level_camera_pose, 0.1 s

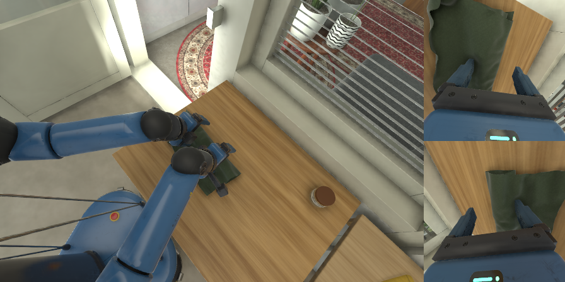R 89 634 244, 44 82 37, -62 57 -53, 86. L 7 635 340, 43 82 38, 62 -58 53, 86. Base. Camera 679, 9 90 43, 100 -9 0
R522659311544582537438557447086 L502659335543582538562442553086 B500500500

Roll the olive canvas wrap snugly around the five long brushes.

R523658312545581538439559447086 L503658335545581538561441553086
